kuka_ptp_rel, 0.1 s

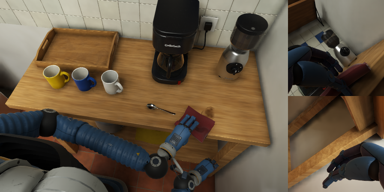R joints -35 12 22 111 -31 -37 55, 319 -635 615, 21 -37 -91, 70 -59 40, 15, tips 15 27 144, 23 56 142, 6 56 142, -11 57 138. L joints 38 -14 -98 90 -45 -76 85, 399 -509 876, 65 -39 -65, -58 29 -76, 42, tips 15 -12 144, 23 -70 142, 6 -70 142, -11 -71 138. Torso joints 471. Camera 29 -385 1667, 53 11 -84, 17 -99 -2

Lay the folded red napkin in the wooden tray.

R: GRIP(14.8)
L: PTP_REL {A1 0.17, A2 0.04, A3 0.05, A4 0.32, A5 -0.11, A6 0.11, A7 -0.25}
L: GRIP(34.0)
L: SET_thumb({thumb_x 0.0, thumb_y -2.9, thumb_z -0.2})
L: SET_index({index_x 0.0, index_y 1.8, index_z 0.0})
L: SET_middle({middle_x 0.0, middle_y 1.8, middle_z 0.0})
L: SET_ring({ring_x 0.0, ring_y 1.8, ring_z 0.0})
